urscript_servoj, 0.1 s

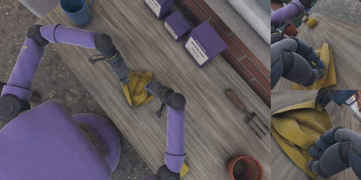R joints 101 19 -77 71 107 -73 -43, 610 -36 16, 0 -2 -100, -3 100 -2, 9, tips 17 29 105, 26 54 105, 7 54 105. L joints 102 41 -76 97 118 -64 -40, 538 95 62, 0 -18 -98, 4 98 -18, 0, tips 17 -33 105, 26 -46 106, 7 -46 106. Torso joints 177. Camera 472 -88 1041, 8 11 -99, 77 -64 -1
servoj([1.7629, 0.3354, -1.3443, 1.2311, 1.8609, -1.2698, -0.7558]) # right
rq_move(227) # right
set_thumb([0.017, 0.029, 0.105]) # right
set_index([0.026, 0.054, 0.105]) # right
set_middle([0.007, 0.054, 0.105]) # right
servoj([1.7774, 0.7153, -1.3249, 1.6963, 2.0586, -1.1197, -0.7011]) # left
rq_move(255) # left
set_thumb([0.017, -0.033, 0.105]) # left
set_index([0.026, -0.046, 0.106]) # left
set_middle([0.007, -0.046, 0.106]) # left
set_torso([0.177])

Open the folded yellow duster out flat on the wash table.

servoj([1.7566, 0.3354, -1.3425, 1.2320, 1.8609, -1.2644, -0.7577]) # right
rq_move(212) # right
set_thumb([0.017, 0.025, 0.105]) # right
set_index([0.026, 0.057, 0.106]) # right
set_middle([0.007, 0.057, 0.106]) # right
set_thumb([0.017, -0.038, 0.103]) # left
set_index([0.026, -0.041, 0.104]) # left
set_middle([0.007, -0.044, 0.105]) # left
